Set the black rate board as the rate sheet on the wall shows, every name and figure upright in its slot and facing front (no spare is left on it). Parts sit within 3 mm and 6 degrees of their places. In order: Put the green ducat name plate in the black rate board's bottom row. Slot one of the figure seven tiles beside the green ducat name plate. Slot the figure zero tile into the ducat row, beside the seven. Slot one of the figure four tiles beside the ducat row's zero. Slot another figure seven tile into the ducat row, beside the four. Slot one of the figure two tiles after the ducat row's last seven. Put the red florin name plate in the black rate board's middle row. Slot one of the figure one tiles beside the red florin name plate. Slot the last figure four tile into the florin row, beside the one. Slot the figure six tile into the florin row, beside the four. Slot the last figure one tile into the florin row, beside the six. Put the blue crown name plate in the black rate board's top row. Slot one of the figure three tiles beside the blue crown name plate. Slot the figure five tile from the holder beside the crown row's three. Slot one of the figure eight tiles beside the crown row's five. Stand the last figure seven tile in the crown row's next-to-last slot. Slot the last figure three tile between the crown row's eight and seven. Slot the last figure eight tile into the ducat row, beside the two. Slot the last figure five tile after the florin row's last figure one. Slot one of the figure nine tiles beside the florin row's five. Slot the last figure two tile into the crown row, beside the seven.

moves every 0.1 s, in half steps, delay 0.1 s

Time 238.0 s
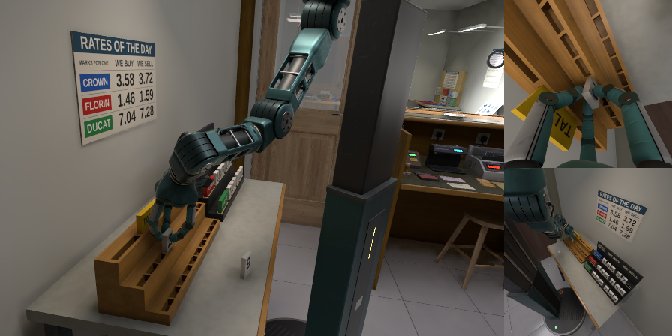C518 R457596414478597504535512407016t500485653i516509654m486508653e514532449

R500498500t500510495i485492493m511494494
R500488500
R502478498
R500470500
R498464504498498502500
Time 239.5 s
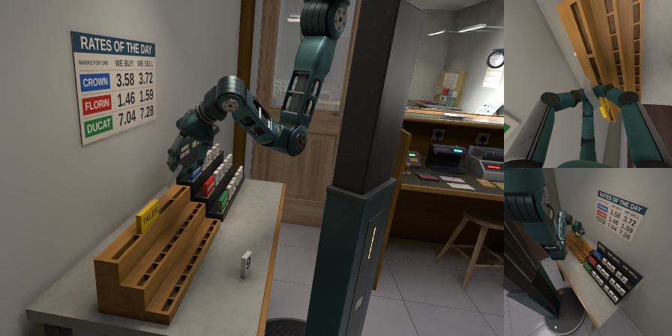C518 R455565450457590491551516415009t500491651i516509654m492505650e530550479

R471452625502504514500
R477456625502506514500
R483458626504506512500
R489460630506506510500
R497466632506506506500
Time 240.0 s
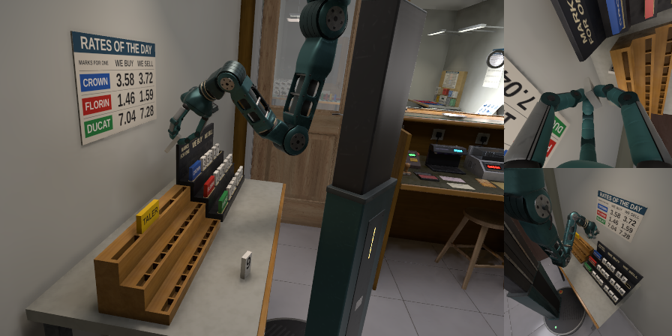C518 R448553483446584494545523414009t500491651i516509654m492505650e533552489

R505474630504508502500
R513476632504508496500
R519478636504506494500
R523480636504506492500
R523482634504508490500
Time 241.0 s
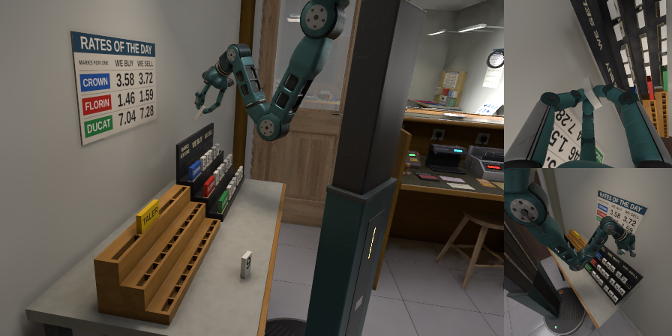C518 R458542553458590504539522410009t500491651i516509654m492505650e521547514

R553544613497508470500
R548572589497508470500
R540598569497506474500
R525614543500504480500
R513618524500504486500
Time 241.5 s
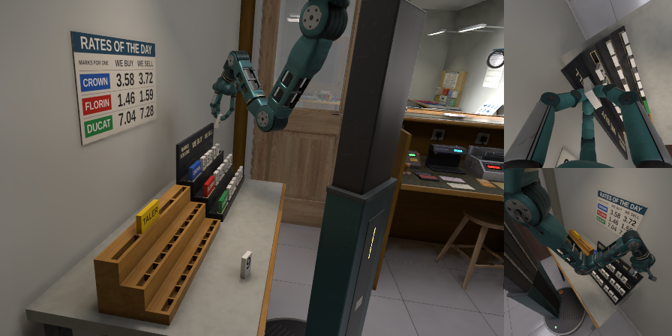C518 R471556580482598502536509407008t500491651i516509654m492505650e521544525

R502598508500502492500
R498572500
R496540498
R500518498
hold
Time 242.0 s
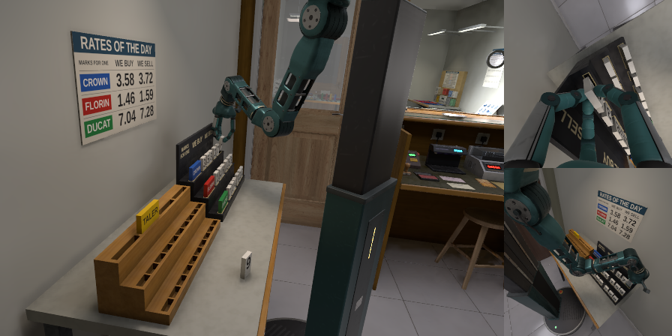C518 R473578583489599501536505407008t500491651i516509654m492505650e526547520

hold
hold
hold
R498502502500502494500
R498506502500502488500
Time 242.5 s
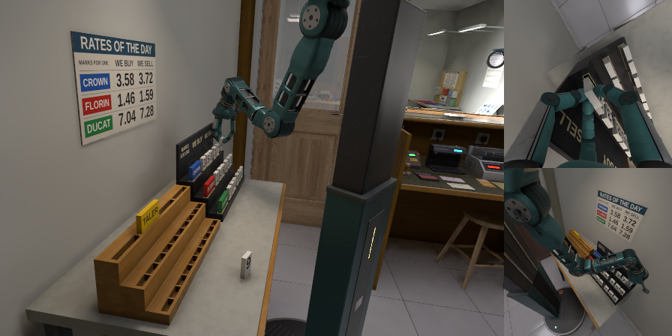C518 R473578583489599502536506407008t500491651i516509654m492505650e526547520

R496508502
R498512500
R500512500
R500512500500500502500
R498512502500500504500
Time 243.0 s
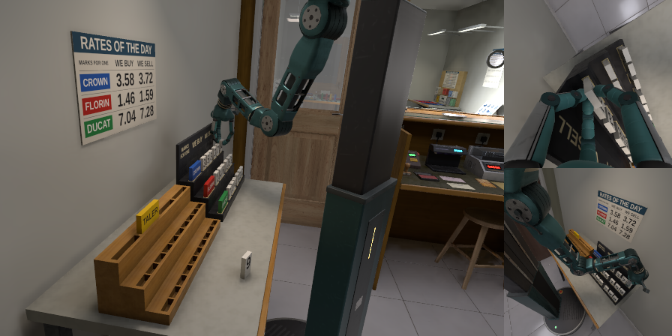C518 R472581583494600502535504406008t500491650i516510654m492505650e524546521

R498512500500500506500
R498510500502500512500
R500508500502500516500
R502506500502500512500
hold
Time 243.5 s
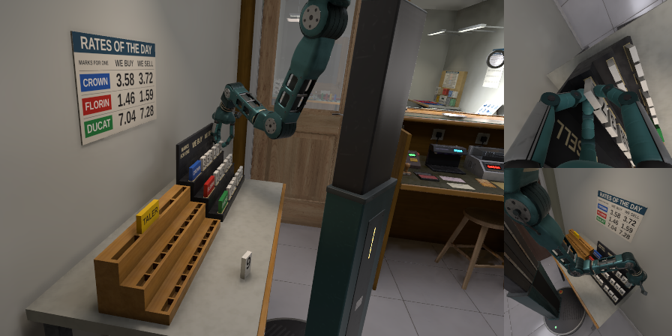C518 R472583584485599503535508407008t500491651i516509654m492505650e527548519

hold
R500510500
R500516500
hold
hold
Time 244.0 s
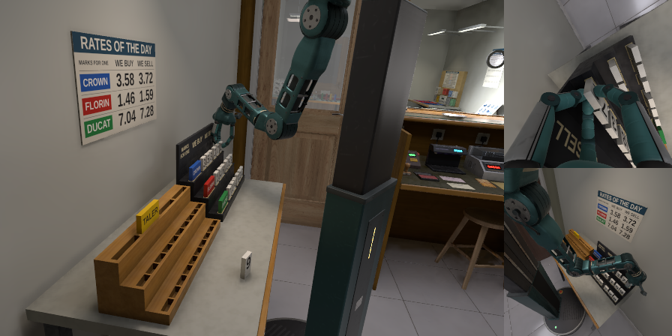C518 R471584584484599504535509407008t500491651i516509654m492505650e528548518

hold
R502510500t500503498i487492493m503498498
R502508500t500495500i494497496m497502500
R502506500t500487501i502501498m489506502
R500502500t500485502i505503499m487508503
R500482500t500487502i506503500m488507503
R502462498t500495501
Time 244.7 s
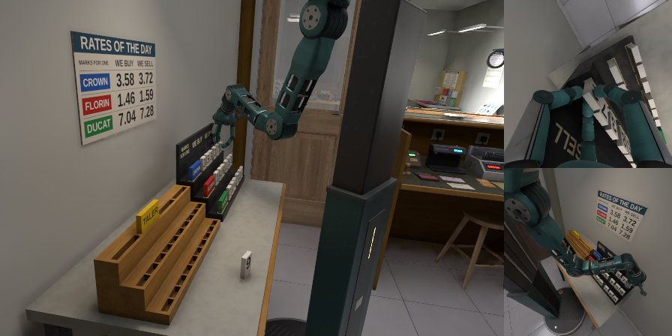C518 R472584584484599503535509407023t500480652i518510652m484509651e528548518

R516462496500506506500m498501500
R536476489500514514500t500501500
R568490478499524524500
R595502470497532532500
R617514463495538540500i499500500
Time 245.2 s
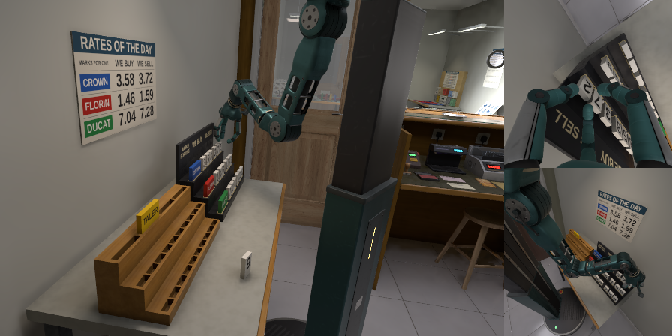C518 R478577582475597505525511404034t500475653i522513652m478513652e534550514

R623520461495542544500
R615520463495540542500
R597518468495534536500
R567514476497524524500
R542510485498516514500
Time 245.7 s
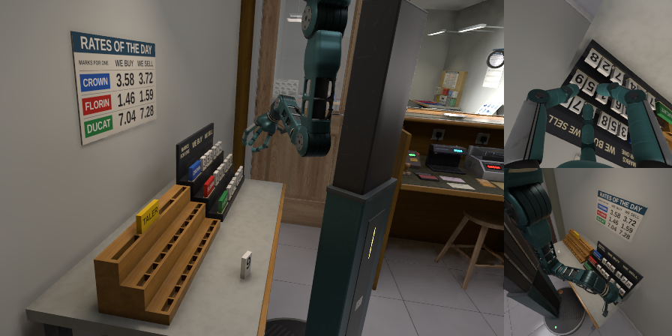C518 R507581573445582515487509401034t500475653i522512652m478513652e550553485

R520506494
hold
R500502502500500500500
R500500500
R500500500
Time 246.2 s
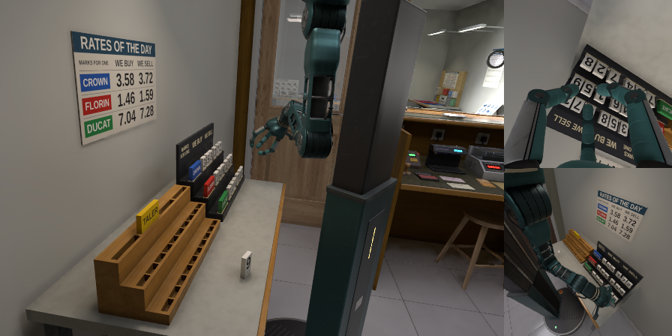C518 R512582571440578518479507402034t500475653i522512652m478513652e550552479

hold
hold
hold
hold
hold
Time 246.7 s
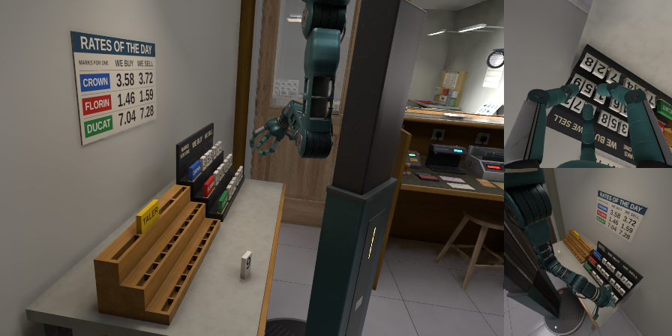C518 R512582571440578518479507402034t500475653i522512652m478513652e550552479

hold
hold
hold
hold
hold
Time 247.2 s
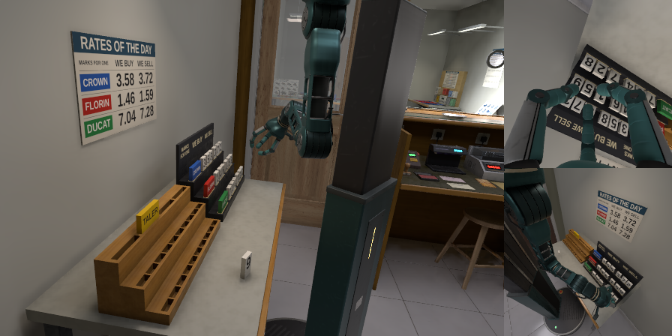C518 R512582571440578518479507402034t500475653i522512652m478513652e550552479

done
